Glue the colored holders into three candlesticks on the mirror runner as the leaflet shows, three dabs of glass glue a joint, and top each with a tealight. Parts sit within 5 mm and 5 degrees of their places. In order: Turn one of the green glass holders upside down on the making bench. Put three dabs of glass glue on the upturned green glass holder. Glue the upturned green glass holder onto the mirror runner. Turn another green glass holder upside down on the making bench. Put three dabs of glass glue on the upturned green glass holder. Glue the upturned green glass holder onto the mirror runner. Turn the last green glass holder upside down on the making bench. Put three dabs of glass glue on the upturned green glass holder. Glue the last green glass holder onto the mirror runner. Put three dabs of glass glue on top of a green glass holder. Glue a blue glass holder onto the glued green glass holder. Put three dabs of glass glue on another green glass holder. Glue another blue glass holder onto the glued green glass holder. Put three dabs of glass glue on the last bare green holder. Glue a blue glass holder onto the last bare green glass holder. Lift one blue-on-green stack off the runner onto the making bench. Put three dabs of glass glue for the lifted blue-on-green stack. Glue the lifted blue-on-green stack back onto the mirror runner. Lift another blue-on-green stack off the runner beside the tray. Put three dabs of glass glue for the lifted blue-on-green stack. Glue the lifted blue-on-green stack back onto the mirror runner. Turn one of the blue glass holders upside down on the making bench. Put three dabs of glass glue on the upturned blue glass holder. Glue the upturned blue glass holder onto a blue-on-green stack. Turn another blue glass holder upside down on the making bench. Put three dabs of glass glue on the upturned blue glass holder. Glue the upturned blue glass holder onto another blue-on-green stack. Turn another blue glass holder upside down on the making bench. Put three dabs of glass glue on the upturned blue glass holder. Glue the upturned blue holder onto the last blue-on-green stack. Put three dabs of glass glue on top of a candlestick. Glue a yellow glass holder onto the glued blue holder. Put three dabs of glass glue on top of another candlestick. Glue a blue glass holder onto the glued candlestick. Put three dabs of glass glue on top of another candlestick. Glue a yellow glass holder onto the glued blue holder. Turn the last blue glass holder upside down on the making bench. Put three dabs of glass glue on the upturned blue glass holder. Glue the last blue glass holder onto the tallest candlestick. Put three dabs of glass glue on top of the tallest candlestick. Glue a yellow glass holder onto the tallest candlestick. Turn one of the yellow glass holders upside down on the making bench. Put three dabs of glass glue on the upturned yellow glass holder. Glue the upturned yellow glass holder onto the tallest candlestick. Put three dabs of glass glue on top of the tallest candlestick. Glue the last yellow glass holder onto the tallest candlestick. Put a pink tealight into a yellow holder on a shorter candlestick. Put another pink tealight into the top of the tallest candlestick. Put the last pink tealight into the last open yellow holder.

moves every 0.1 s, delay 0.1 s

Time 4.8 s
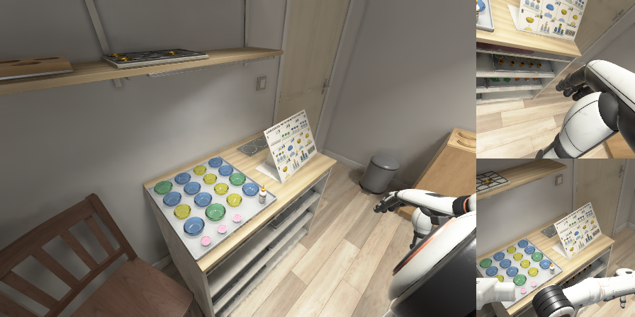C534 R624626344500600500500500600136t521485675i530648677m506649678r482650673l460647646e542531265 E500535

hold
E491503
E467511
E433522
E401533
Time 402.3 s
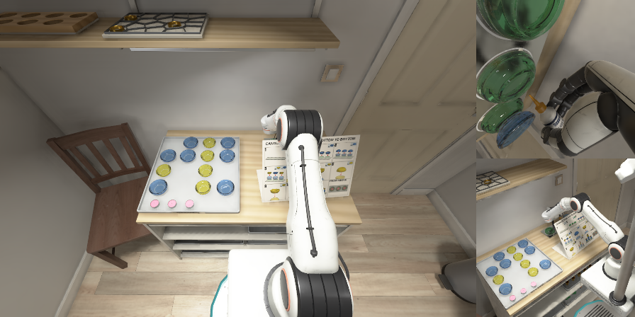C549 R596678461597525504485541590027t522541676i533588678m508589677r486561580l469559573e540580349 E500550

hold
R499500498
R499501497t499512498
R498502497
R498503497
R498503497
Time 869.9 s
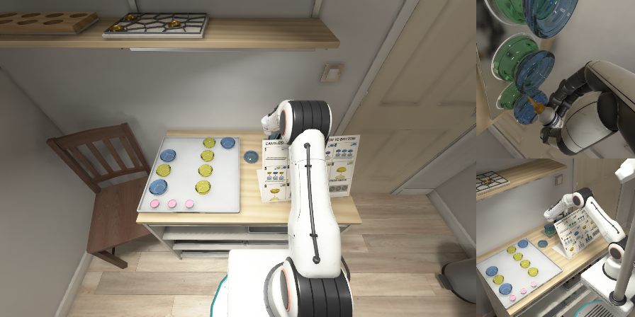C549 R597671448596528494496534594027t523540677i534587679m509589678r485560580l469559573e539570343 E500550

R498502499
hold
hold
hold
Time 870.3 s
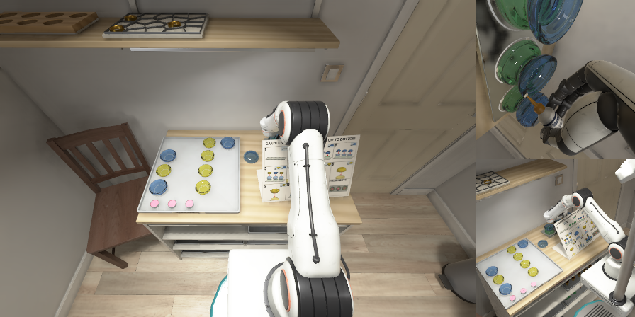C549 R596673447596528494496534594027t523540677i534587679m509589678r485560580l469559573e539571344 E500550

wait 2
R501497499t500512497i499492498m500497499r500501499l501500499
R502494500t500510497i499493498
R501492501t500509498m500498499
R498492504i499494498
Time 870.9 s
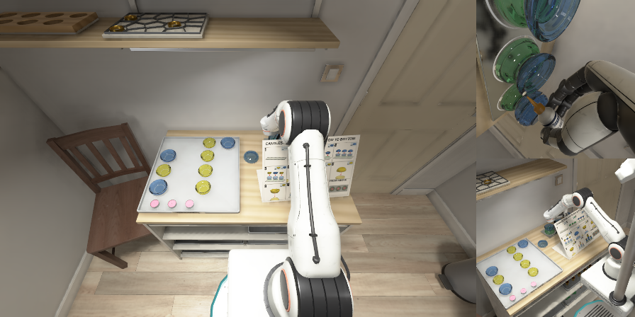C549 R597671448596528494496534594027t522540677i534587679m509589678r485561580l469559572e539570343 E500550

R493496508t501508498l500500501
R490499511r500500501
R488500512m500498500l501499501
R488499512500500499500t501508499i499495499r500499502l501499501
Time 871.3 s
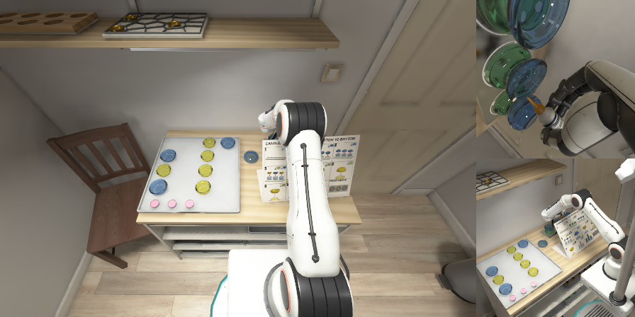C549 R594670452596528494496534594027t522539677i534587678m509589678r486561580l468559573e538572344 E500550

R488499511t501507499l501499502
R489500511
R489500512r500500501
R489500511
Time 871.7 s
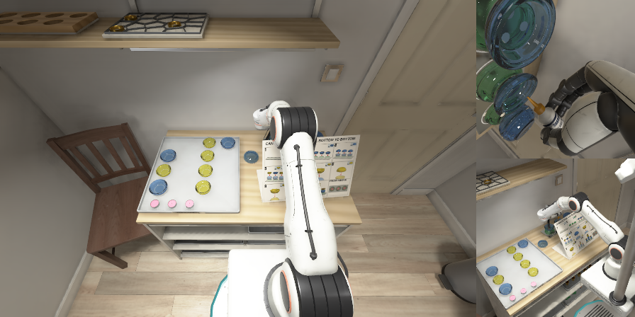C549 R588671457596527493497535594028t522539677i534587679m509590678r486560582l469558575e535577347 E500550

R490500509
R494500506
R498499502500499500500
hold
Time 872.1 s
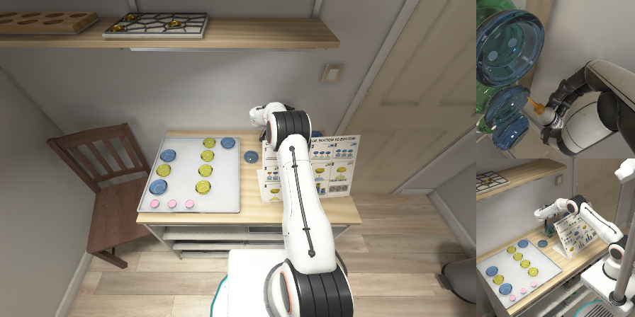C549 R585671461596527494496535594028t522539677i534587679m509590678r486560583l469558575e533581349 E500550

R500498499
hold
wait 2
Rt502510498i499493498m500496498l501500501
Rt502514497i498491498m499494498r500500499l501500500
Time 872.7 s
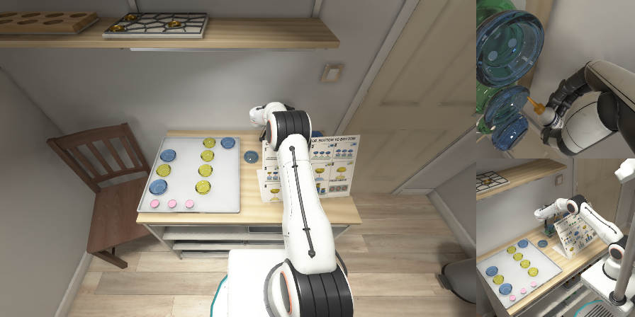C549 R585671461596527494496535594028t522539677i534587679m509590678r486560583l469558575e533581349 E500550

Rr500501498l500501498
Rt502515496i498491497r500501497
Rl500501498
hold
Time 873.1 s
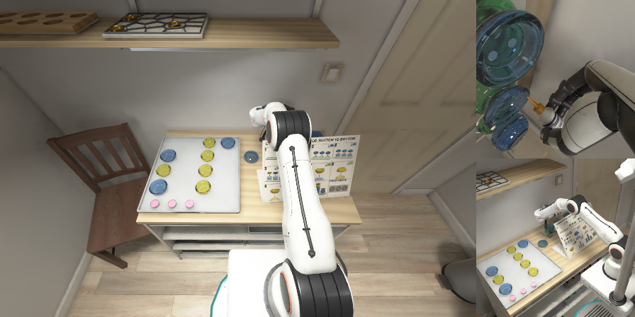C549 R585671461596527494496535594027t522539677i534587679m509588678r486561581l469559573e533581349 E500550

hold
R498501498
R497503497
R496504497
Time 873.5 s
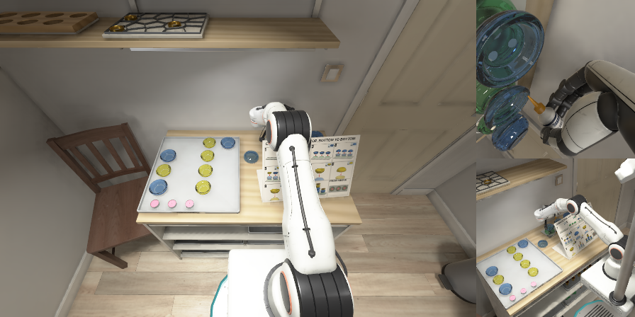C549 R584671461596527494496535594027t523540677i534587679m509589678r486561580l469559573e533581349 E500550

R497502498
R499501499
Rt501514497m500495498r499501499
hold
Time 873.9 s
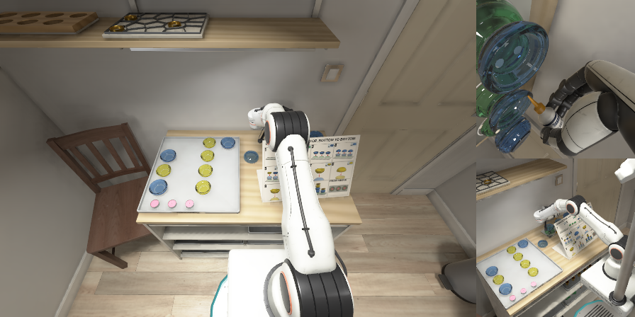C549 R583673461596527494496535594027t523540677i534587679m509589678r486561580l469559573e532582349 E500550

hold
hold
R501497499
hold
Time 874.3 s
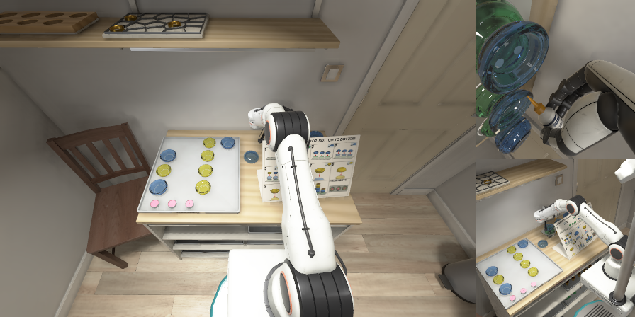C549 R583673461596527494496535594027t522539677i534587679m509588678r485561580l469560572e532582349 E500550

R501497500
hold
R501499499
hold
hold
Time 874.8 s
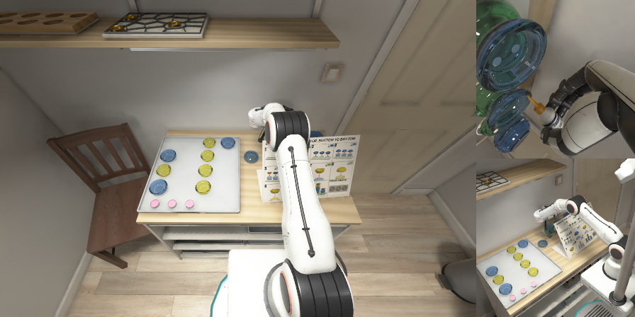C549 R583672461596527494496535594027t522539677i534587679m509588678r485561580l469560572e532582349 E500550

hold
R499499499
R499500499
hold
hold
